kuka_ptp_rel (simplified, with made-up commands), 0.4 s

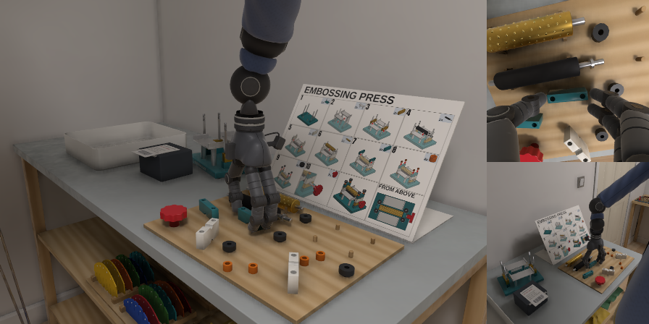R joints 84 53 -125 109 -53 -16 -118, 591 -361 38, -1 0 -100, -16 -99 0, 75, tips 0 -50 177, 15 48 178, -15 48 178. Torso joints 910. Base. Camera 107 -975 389, 58 76 -29, 79 -61 0

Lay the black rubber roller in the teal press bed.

PTP_REL {A1 -0.30, A2 -0.11, A3 -0.02, A4 -0.18, A5 0.24, A6 -0.14, A7 -0.10}
GRIP(70.7)
SET_thumb({thumb_x 0.0, thumb_y 3.8, thumb_z -0.1})
SET_index({index_x 0.0, index_y -4.4, index_z -0.2})
SET_middle({middle_x 0.0, middle_y -4.3, middle_z 0.0})
